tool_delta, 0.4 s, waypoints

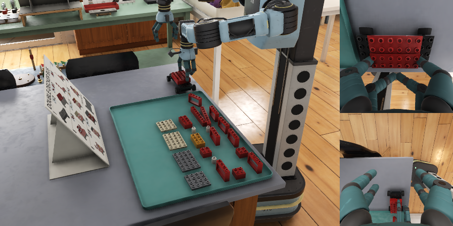R -40 590 1703, 0 100 0, 95 0 30, 80, tips 19 -48 131, 19 48 131, -19 48 131, -19 -48 131. L 61 695 1482, 0 100 0, -30 0 95, 82, tips 18 46 130, 19 -52 130, -19 -6 124, -19 6 124. Base. Camera 1510, -2 52 85, 100 3 0

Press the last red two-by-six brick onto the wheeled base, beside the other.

R500500500500500500501i500501500m500500500r500499500 L500500501500500500485t500465493i500556486m500505498r500495498 B500500500
